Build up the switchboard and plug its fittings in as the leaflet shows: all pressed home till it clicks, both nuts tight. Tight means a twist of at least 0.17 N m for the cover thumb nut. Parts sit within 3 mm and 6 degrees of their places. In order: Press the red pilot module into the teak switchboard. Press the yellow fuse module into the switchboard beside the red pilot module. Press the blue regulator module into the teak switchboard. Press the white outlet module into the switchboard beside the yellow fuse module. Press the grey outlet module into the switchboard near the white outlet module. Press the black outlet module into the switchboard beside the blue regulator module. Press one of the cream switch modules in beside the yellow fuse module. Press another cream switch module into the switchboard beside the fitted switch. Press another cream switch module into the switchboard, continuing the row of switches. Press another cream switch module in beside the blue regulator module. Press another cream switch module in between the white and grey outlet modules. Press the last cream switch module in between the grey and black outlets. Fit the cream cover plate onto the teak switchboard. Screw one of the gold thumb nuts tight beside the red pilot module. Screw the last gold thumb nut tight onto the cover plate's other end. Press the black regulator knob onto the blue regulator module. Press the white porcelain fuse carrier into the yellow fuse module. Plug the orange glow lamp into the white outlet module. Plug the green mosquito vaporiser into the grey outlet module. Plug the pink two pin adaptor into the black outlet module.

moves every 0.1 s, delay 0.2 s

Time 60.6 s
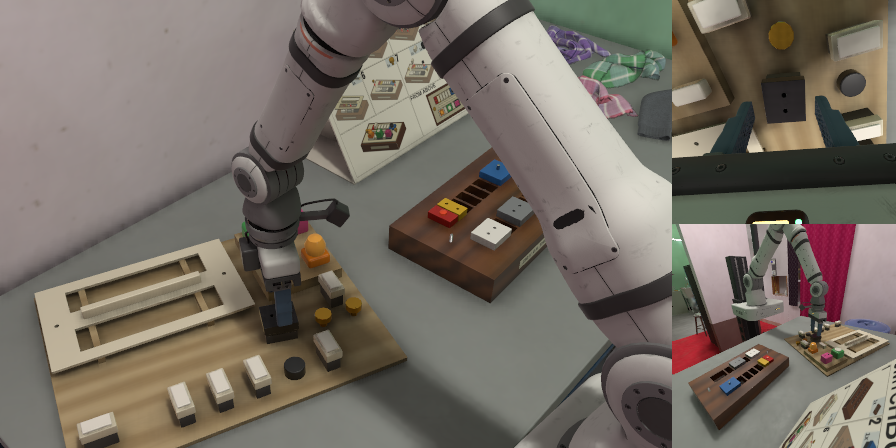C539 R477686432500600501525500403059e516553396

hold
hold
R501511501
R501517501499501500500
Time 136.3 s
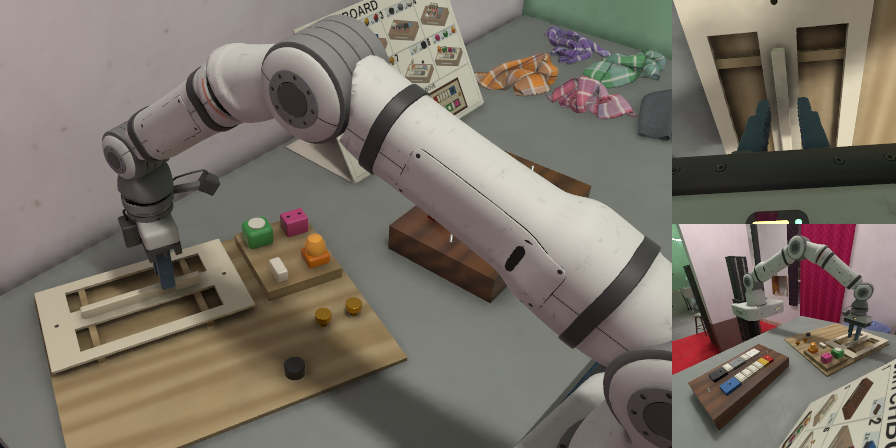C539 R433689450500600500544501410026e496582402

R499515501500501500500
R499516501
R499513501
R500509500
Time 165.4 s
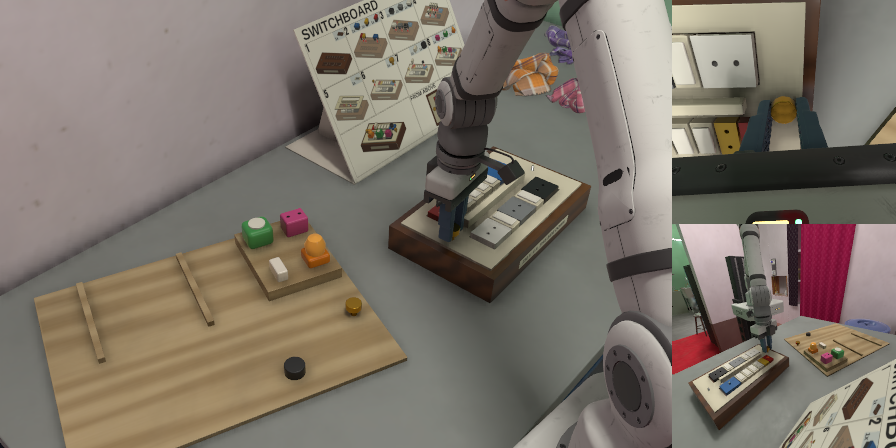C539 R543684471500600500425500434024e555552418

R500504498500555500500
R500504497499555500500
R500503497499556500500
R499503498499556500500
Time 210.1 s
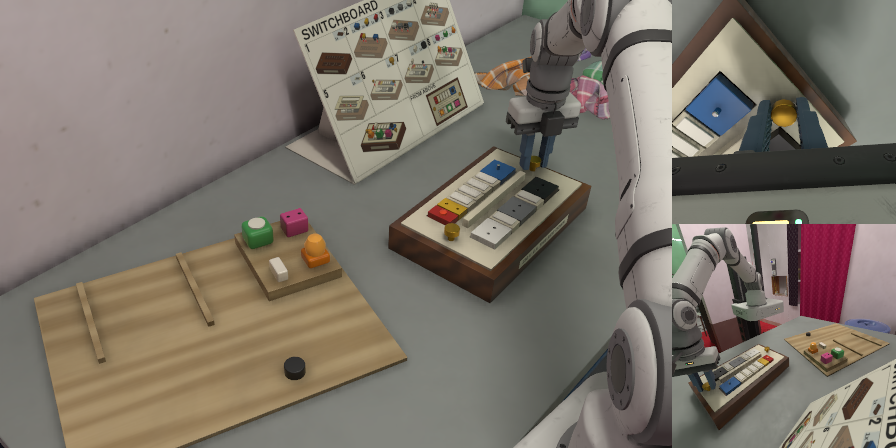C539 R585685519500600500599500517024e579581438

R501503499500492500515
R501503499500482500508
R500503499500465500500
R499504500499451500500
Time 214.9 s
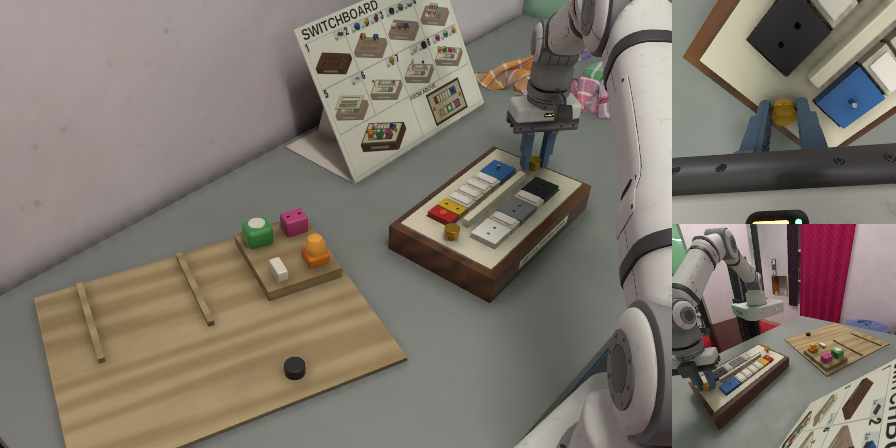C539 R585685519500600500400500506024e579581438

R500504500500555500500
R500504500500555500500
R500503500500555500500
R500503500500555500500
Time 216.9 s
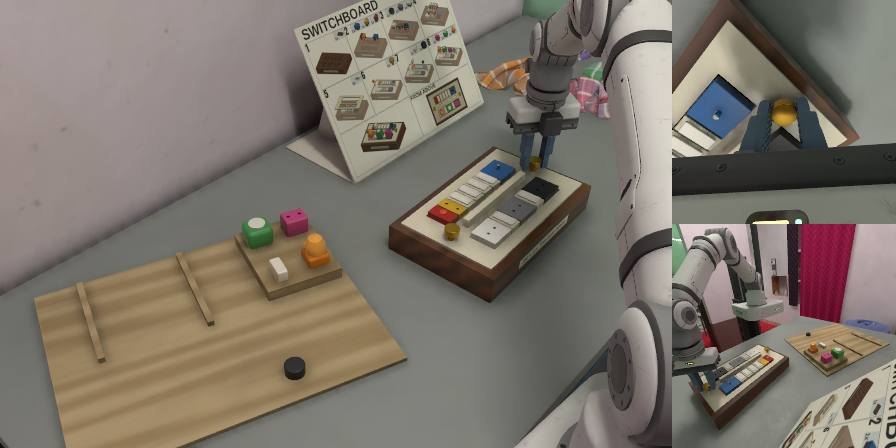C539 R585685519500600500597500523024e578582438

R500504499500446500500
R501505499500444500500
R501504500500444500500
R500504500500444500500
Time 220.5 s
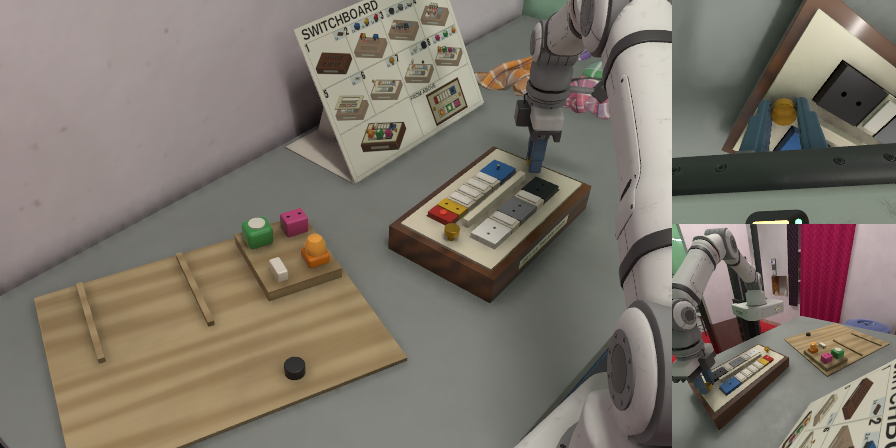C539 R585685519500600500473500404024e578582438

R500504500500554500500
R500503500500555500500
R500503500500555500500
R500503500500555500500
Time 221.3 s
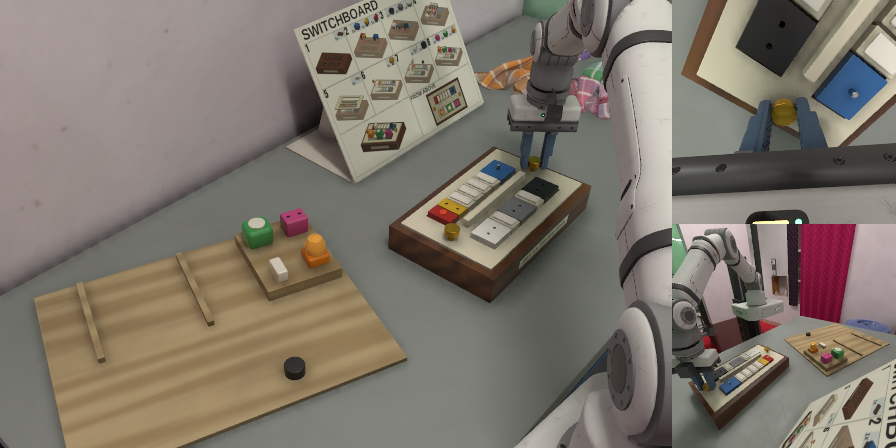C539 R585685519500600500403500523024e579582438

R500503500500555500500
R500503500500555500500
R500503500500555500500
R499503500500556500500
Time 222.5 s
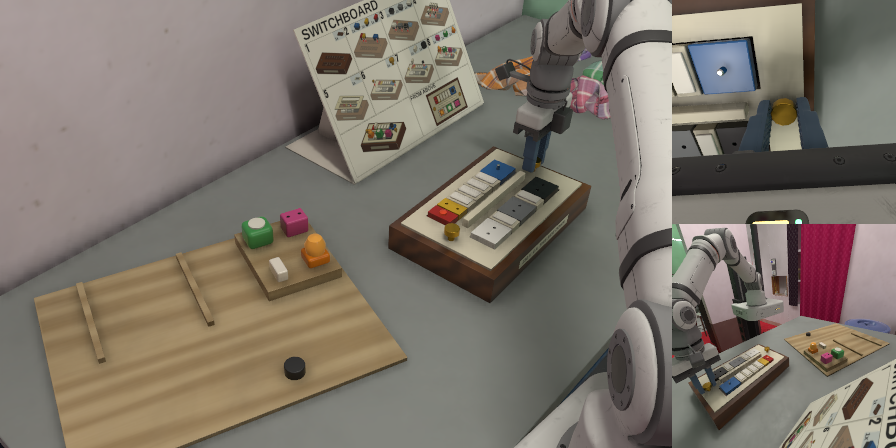C539 R585685519500600500569501573024e579582438

hold
R500504500500518500500
R500504500500535500500
R501504500500544499500
R501504499500541499500
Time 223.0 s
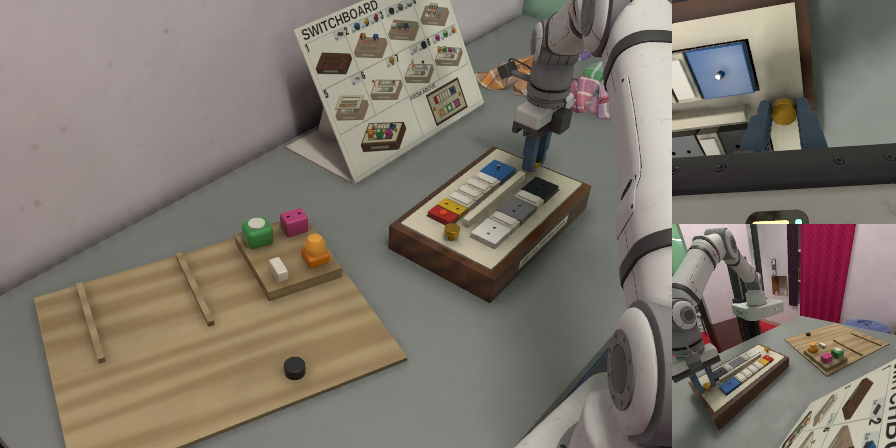C539 R585685519500600500574501567024e579582438

R500504500500527500500
R500504500500512500500
hold
hold
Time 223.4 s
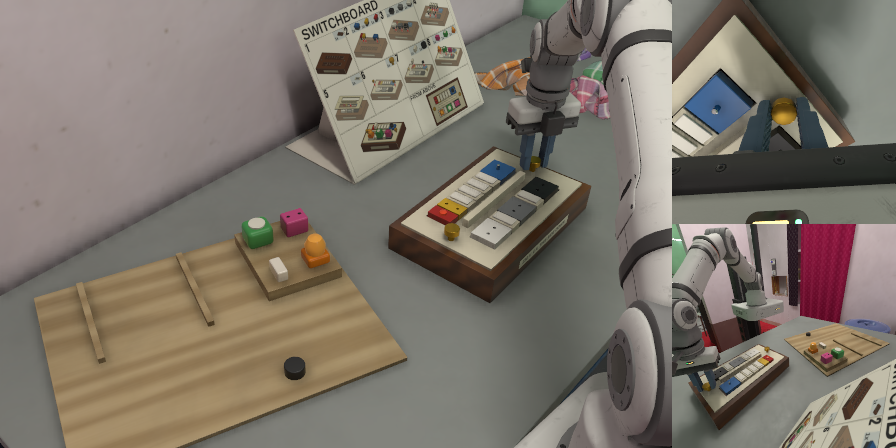C539 R585685519500600500598500520024e578581438

R500504500500500500515
R500504500500500500509
hold
hold
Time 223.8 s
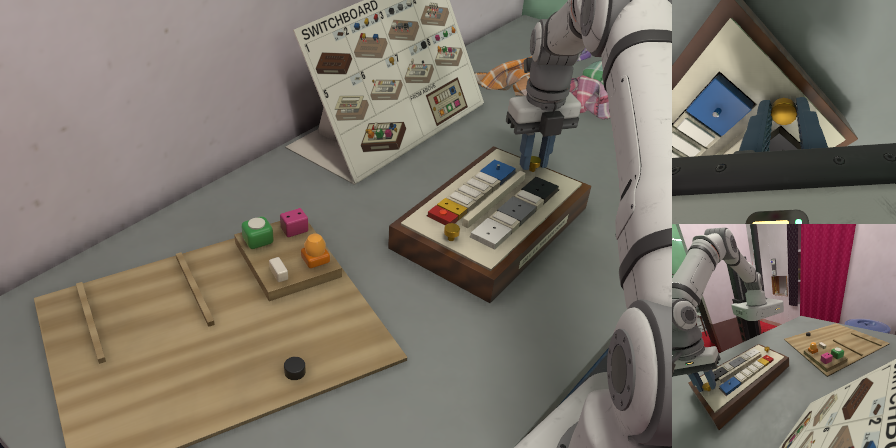C539 R585685519500600500598500519031e578581438

hold
hold
R500502500
R500492500
R498481498500500500511
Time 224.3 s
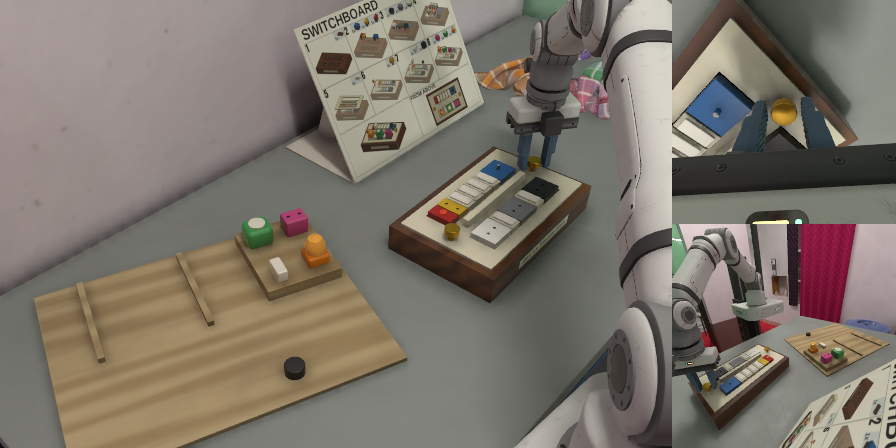C539 R585685519500600500598500519033e578581438

R489475488500496500500
R477478475500491500500
R466486465500487500500
R460495459500486500500
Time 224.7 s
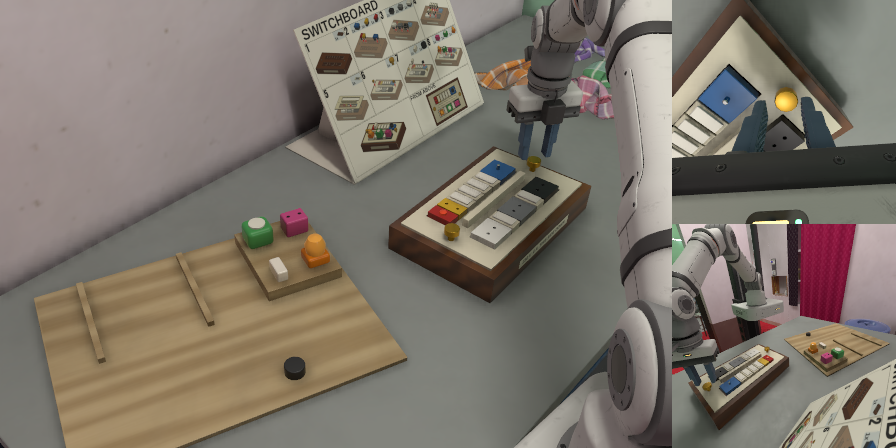C539 R584678517500600500598500521034e578576436

R459503457500487500500
R459506456500487500500
R459507456499486500500
R458506457499486500500
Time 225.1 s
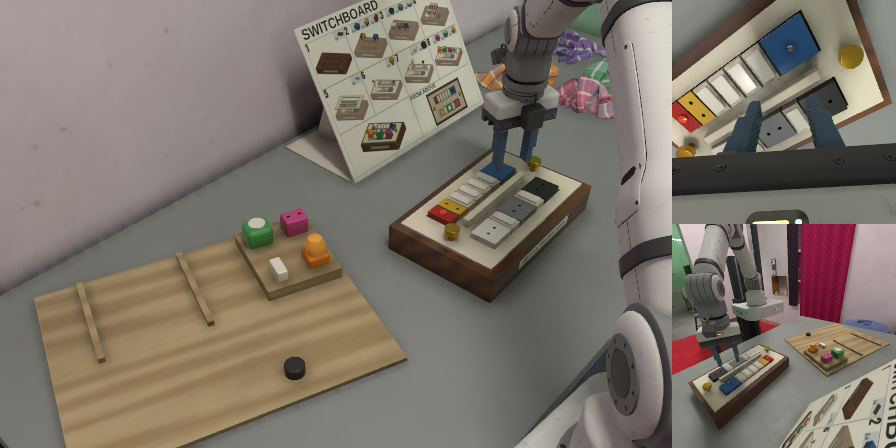C539 R569673502500600500592500538044e570560427

R458507458499486501500
R459507459500487501500
R459507457500487500500
R459506456500487500500
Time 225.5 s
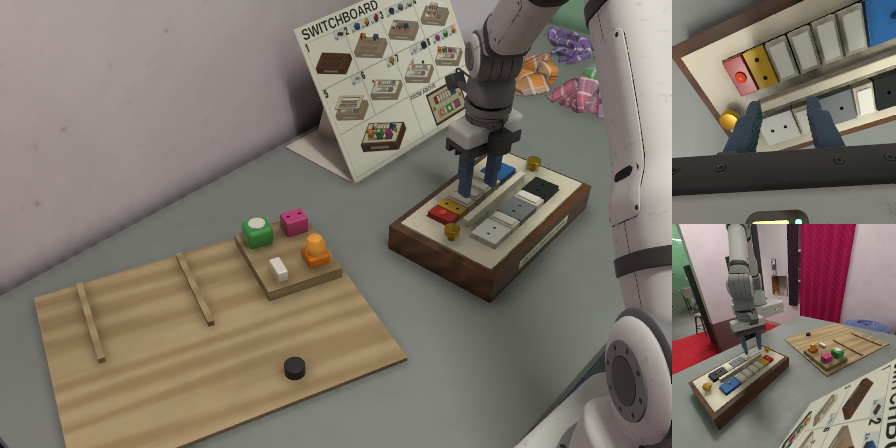C539 R550675482500600500582500558044e559550417

R457506456499486500500
R457507458499486501500
R458508458499486501500
R459508457500487500500
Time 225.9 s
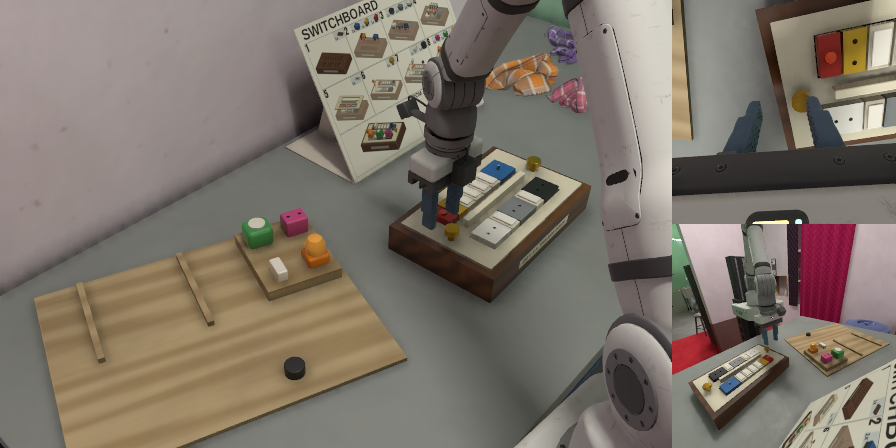C539 R535676467501600500571499570044e552546410

R459508457500487500500
R458508458499486500500
R458508459499486501500
R457507459500487501500
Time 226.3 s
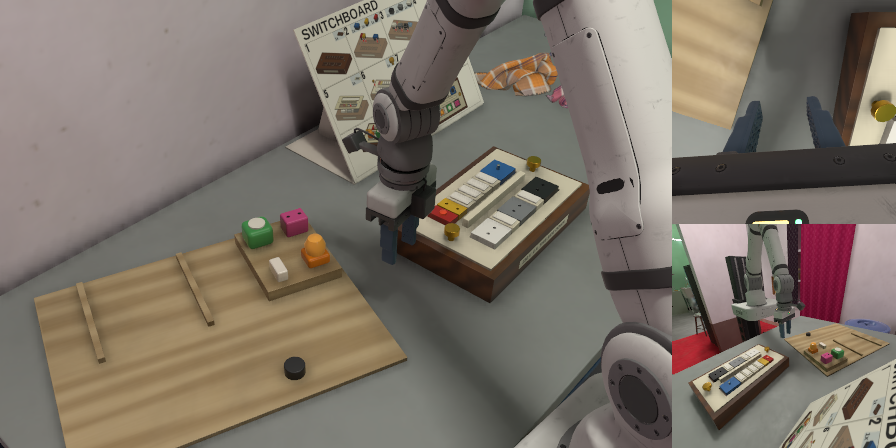C539 R516677447501600500555499584044e539542401

R457508458500487501500
R457509458499486500500
R459513458499486500500
R462517460500487500500
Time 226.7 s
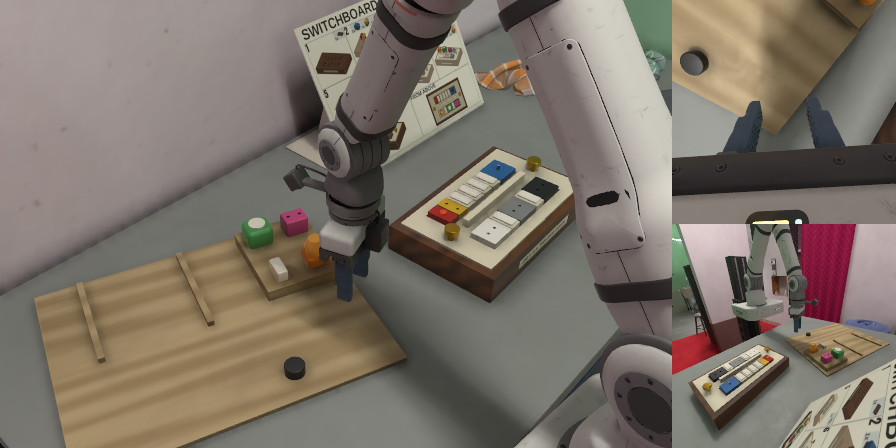C539 R501679433500600501540499592044e531542395

R470523467500489501500
R478527476499491501500
R488526487
R495522495
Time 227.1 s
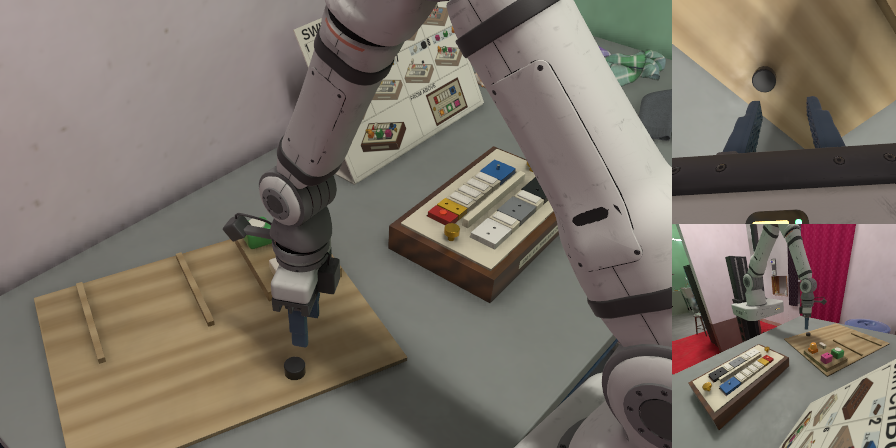C539 R485685416500600500521500598044e518546388

R499514499
R500508500500500500500
hold
hold
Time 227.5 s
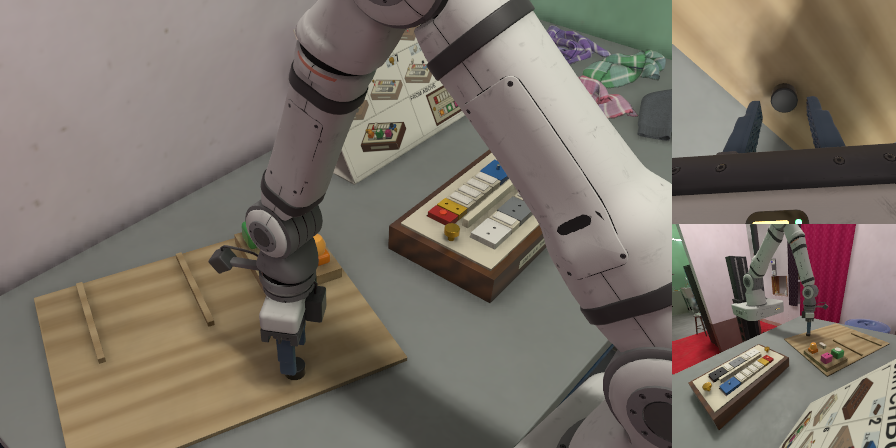C539 R483691413500600500519500598044e514549389

R501503500
R501507500
R502514499
R502520499
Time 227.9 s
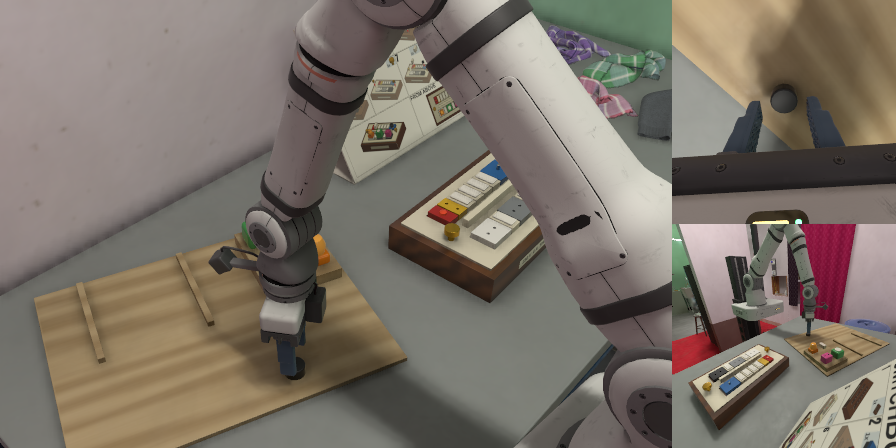C539 R483692413500600500519500598044e514550390

R502519500
R501514500
hold
R500505500
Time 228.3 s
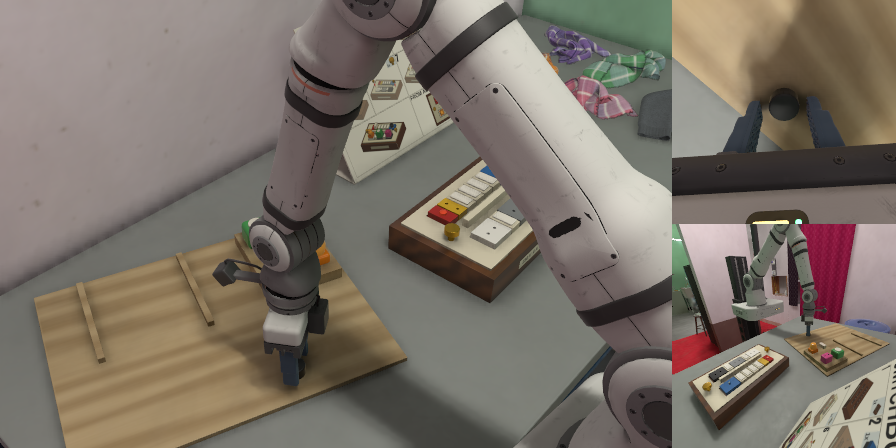C539 R484697413500600500519500598044e512553391

hold
R500504500500500500473
hold
hold
hold
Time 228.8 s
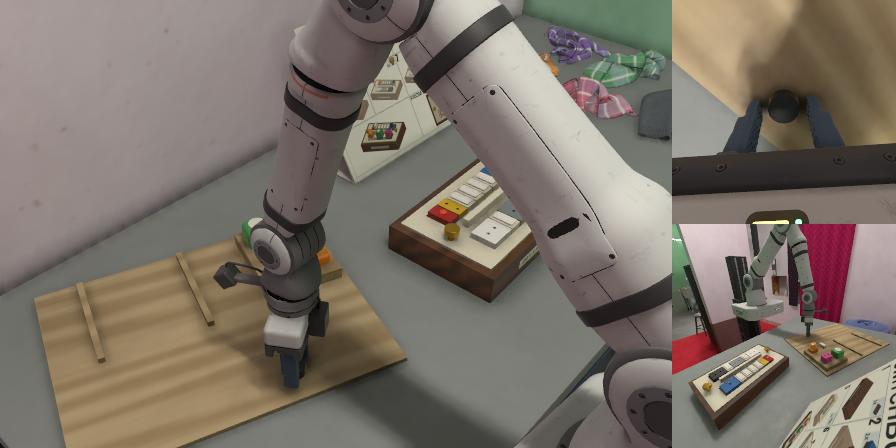C539 R484698413500600500519500598040e511554392

hold
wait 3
R501492501500498500500
R503480503500495500500
R508468511500492500500
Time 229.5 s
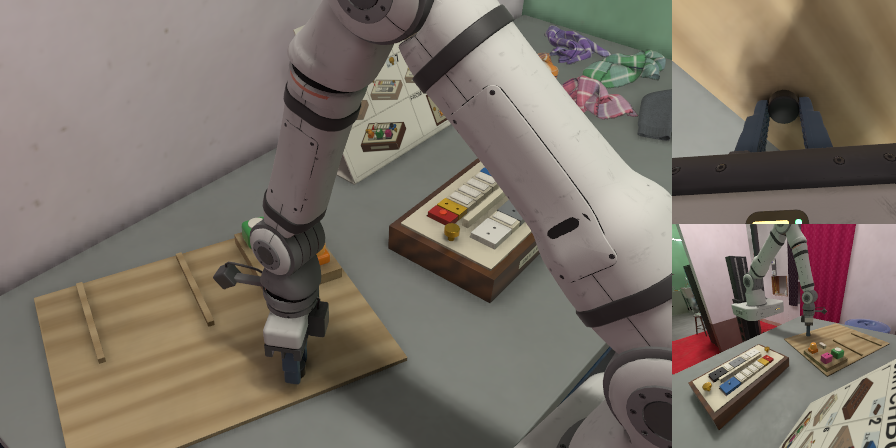C539 R484697413500600500518500598029e512553392

R515465519500490500500
R524470531500489500500
R531480539500488500500
R536491544500488500500
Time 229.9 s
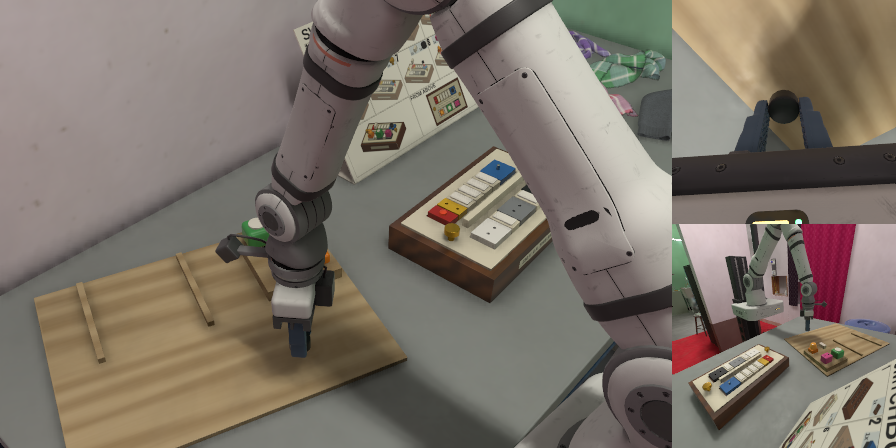C539 R488683419500600500507500600029e523543390

R538497546500487499500
R540500546500487499500
R539501547501487500500
R538502547501488500500
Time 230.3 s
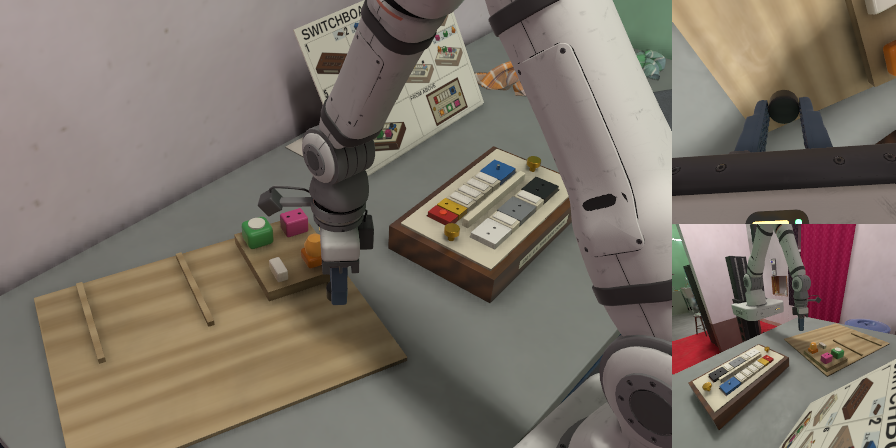C539 R502678436500600499489501599029e534542398

R537503546501488499500
R538503546500487499500
R539503546500487500500
R540502545500488500500
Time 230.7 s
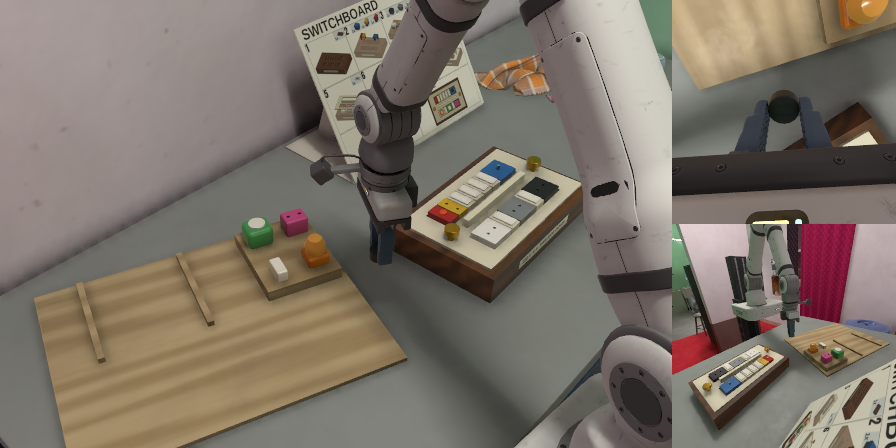C539 R516677453500600500474500597029e541544405

R539501544501488500500
R538501545501487499500
R537501546501487499500
R539502546500487500500
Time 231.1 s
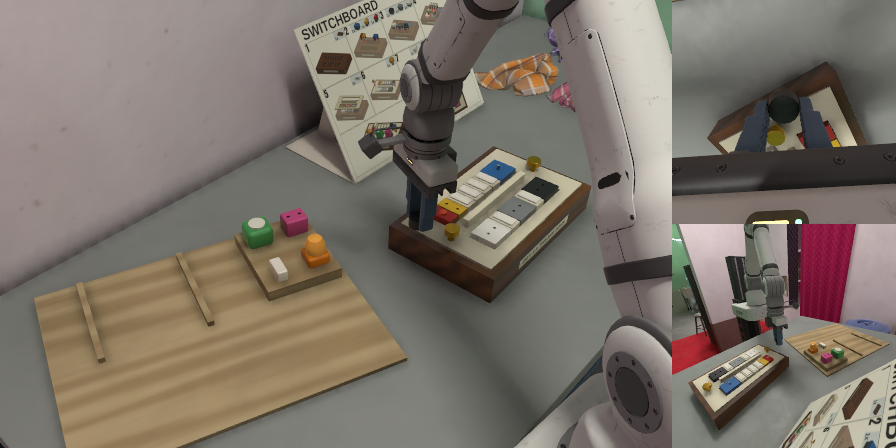C539 R533677473500600500456500590029e552550415

R540502546500488500500
R539501546501488500500
R537501545501488500500
R535503543501488500500
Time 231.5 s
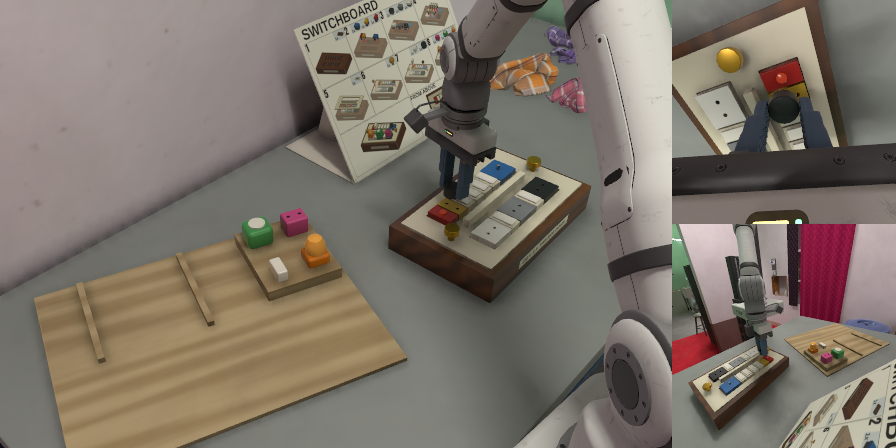C539 R547676490500600499442501581029e558556422

R534506540500488499500
R530508534500490499500
R524510528500493500500
R516511518501496500500
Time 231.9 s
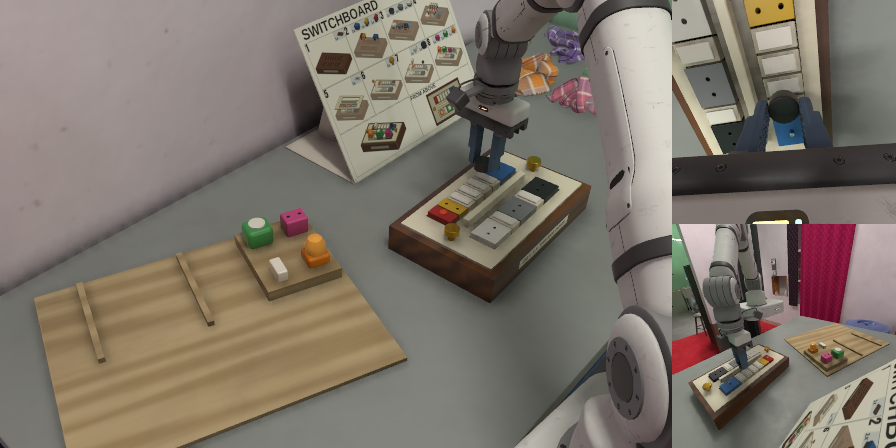C539 R563676509500600499427501569029e568569432

R509512510
R503509504
R501506502
hold
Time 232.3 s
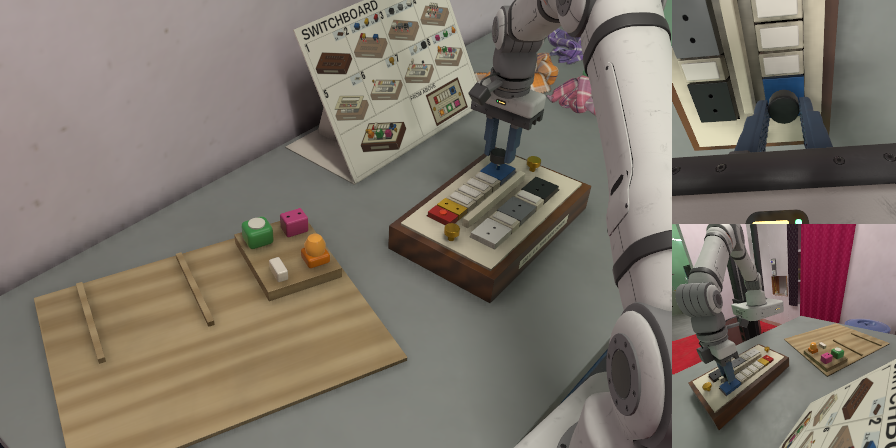C539 R569678516500600500424500565029e570574435

hold
hold
R501507500
R501510500
R501512500
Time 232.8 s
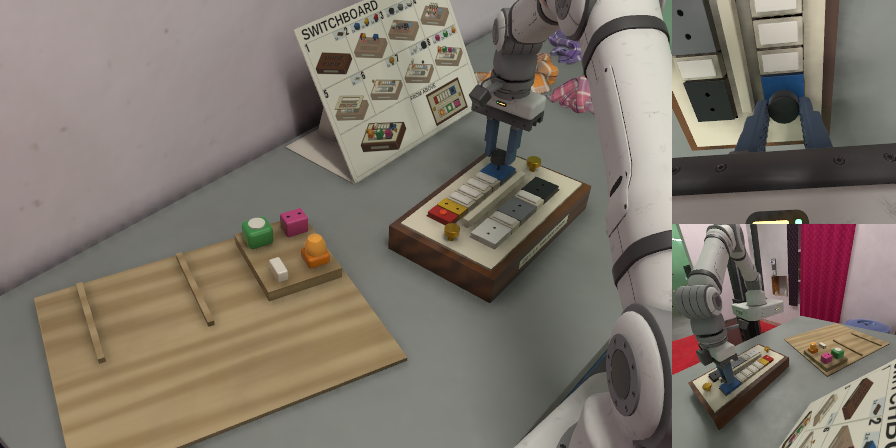C539 R569679516500600500424500565029e570575436

R501511500
R500509500
hold
hold
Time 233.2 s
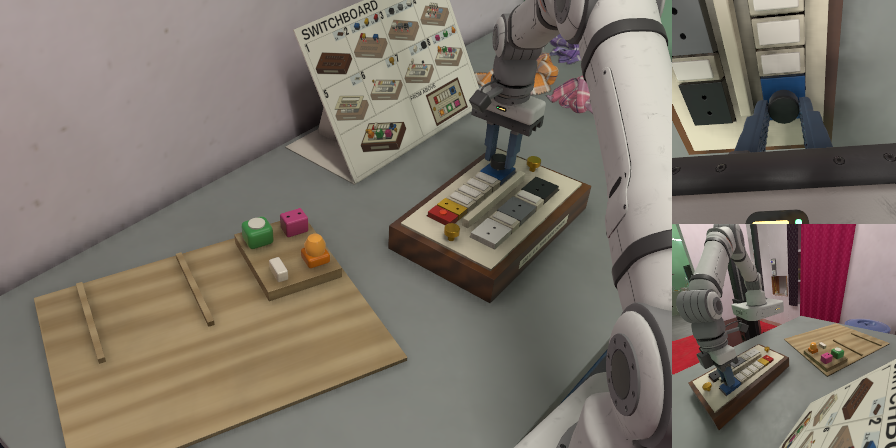C539 R569681517500600500424500565029e570577436

hold
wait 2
R500505500
R501506500499500501500
R501506500
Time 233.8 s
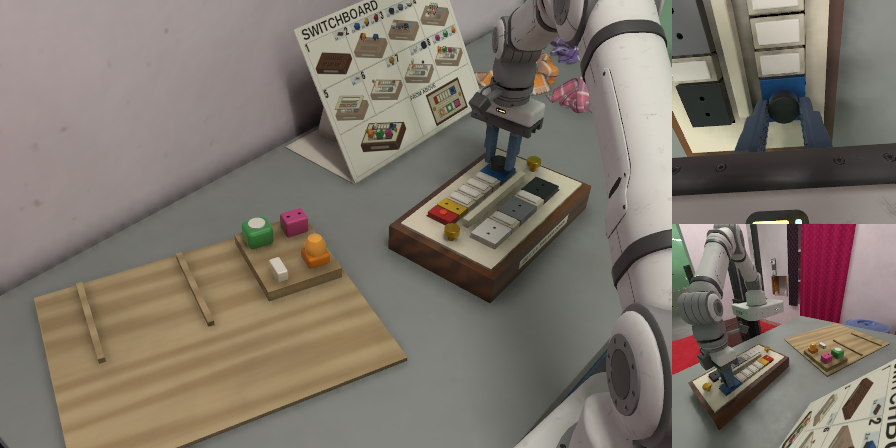C539 R569682517500600500424500565029e570577437

R500505500499500500515
R500505500500500500508
hold
hold
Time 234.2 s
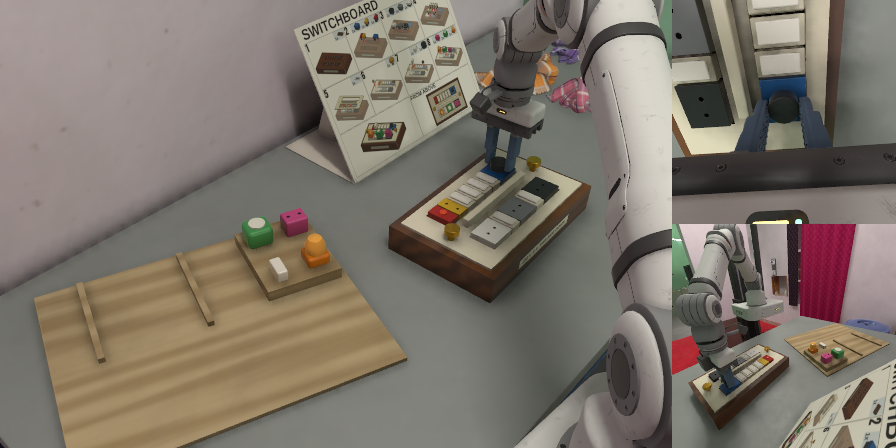C539 R569683517500600499424501565032e570578437

R500502500
R499498499
R499494499500500499500
R499493499
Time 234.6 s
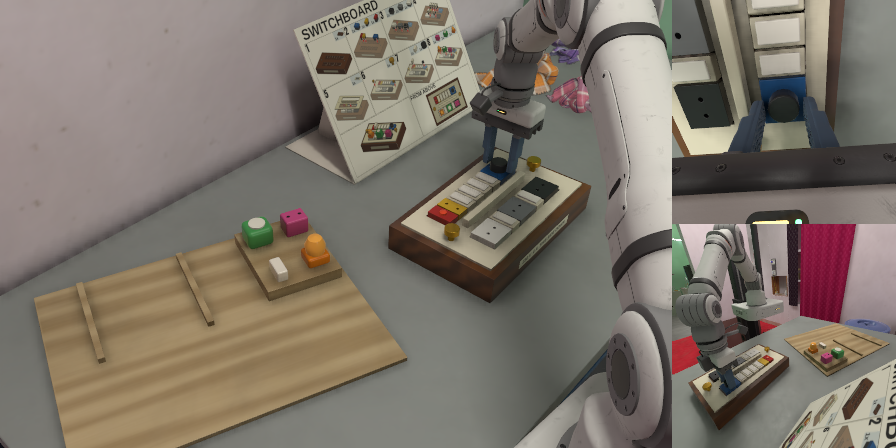C539 R569683517499600499424500565037e570578437

R499496499
hold
R500503500
R500504500500500500475
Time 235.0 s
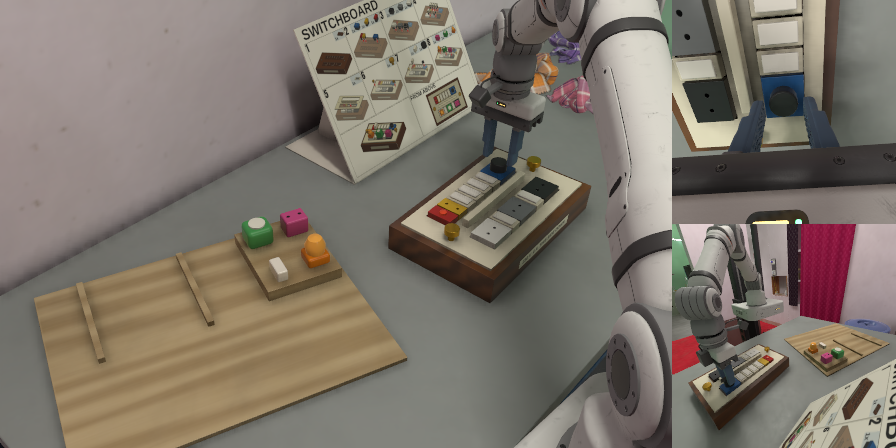C539 R569679516500600499424501565037e570576436

hold
hold
hold
hold
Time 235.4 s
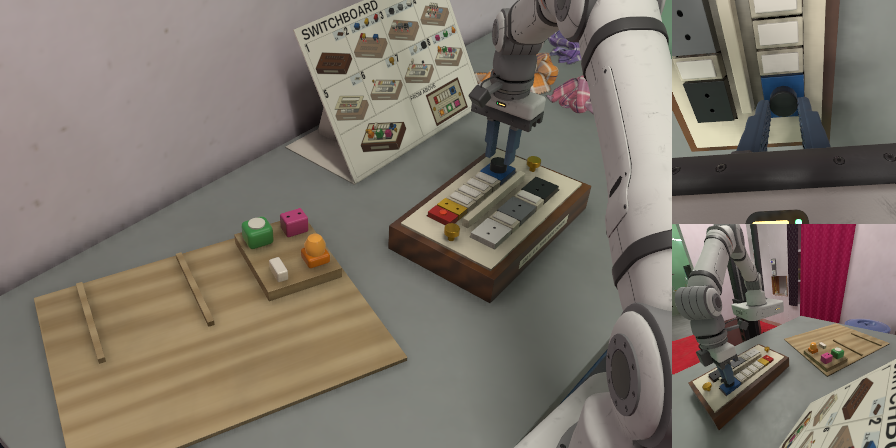C539 R569679516500600499424501565022e570576436

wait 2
R500506500
R501509500
R501511500
R500511500
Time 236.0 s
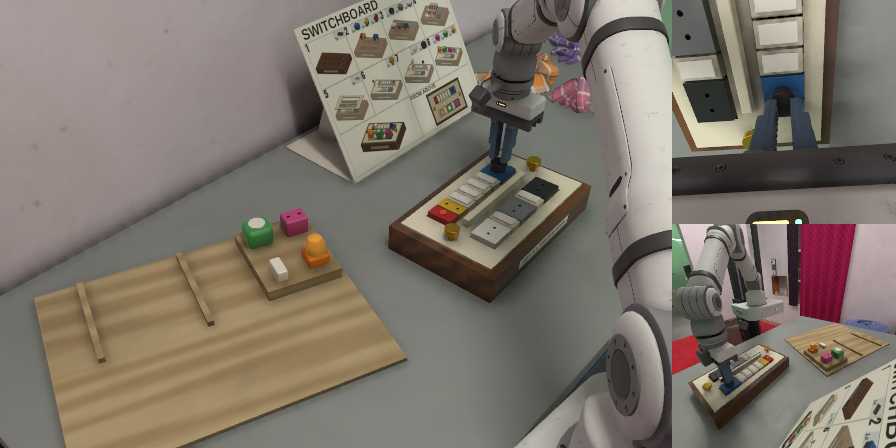C539 R569680516500600499424501565012e570576436

hold
hold
R498499499500501500500
R494489497500501500540
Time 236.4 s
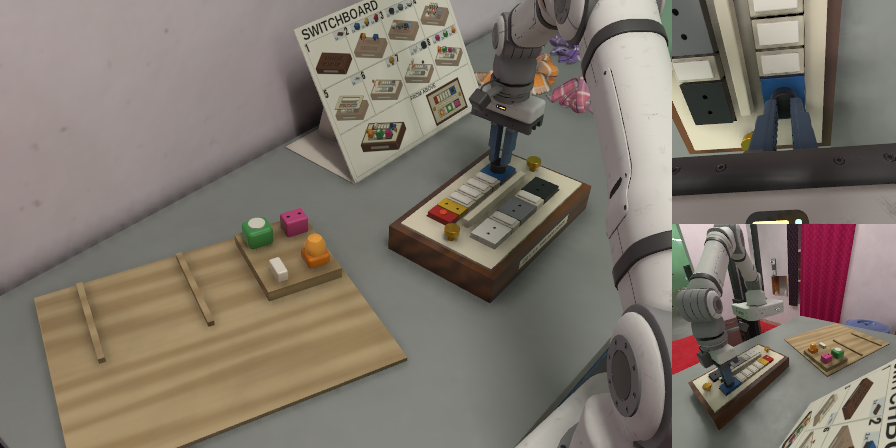C539 R569681516500600500424500565012e570577436

R481483490500503500500
R468485480500504500500
R458494473500505500500
R454502470500506500500
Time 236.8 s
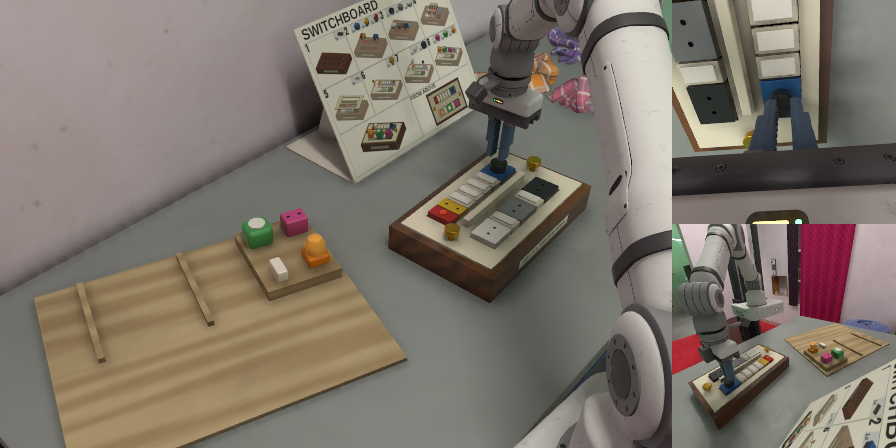C539 R564675514500600500426500567018e566570433

R452507469500506500500
R451508469500506501500
R451509468500506501500
R451508467499506500500
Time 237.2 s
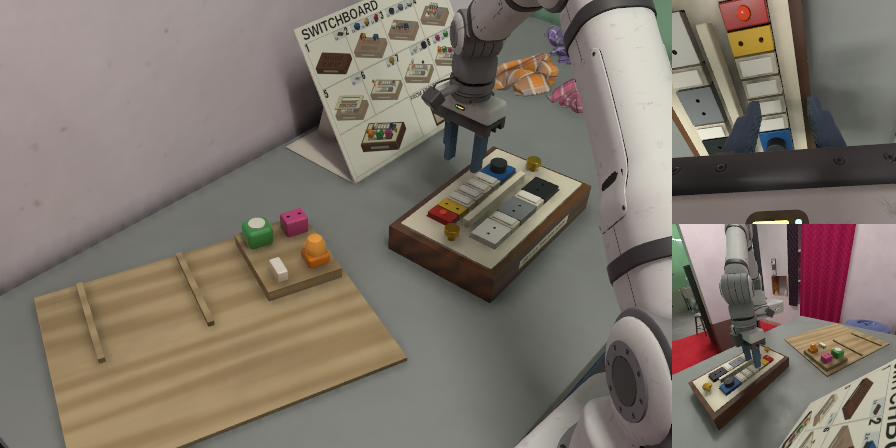C539 R546675502501600500432500573052e556562426

R451508468499506500500
R451508470500506500500
R451507470500506501500
R450506469500505501500
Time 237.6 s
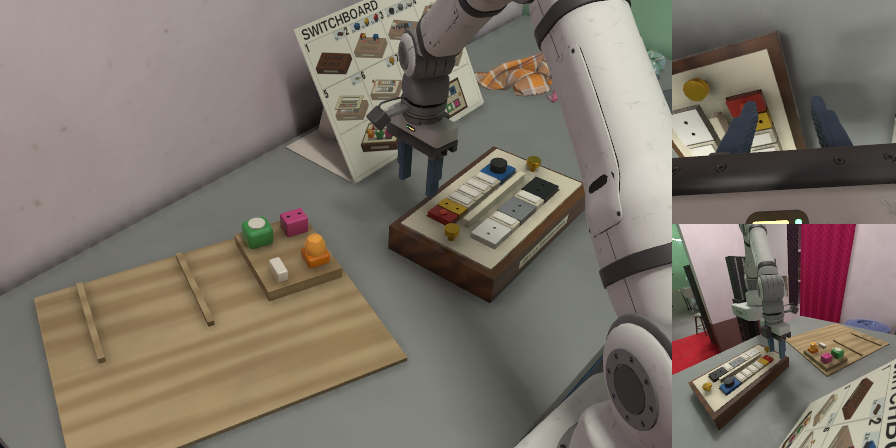C539 R528676490500600500437500578052e548559422

R450507469500505500500
R451509469500506500500
R451509470499506500500
R451509470499506501500
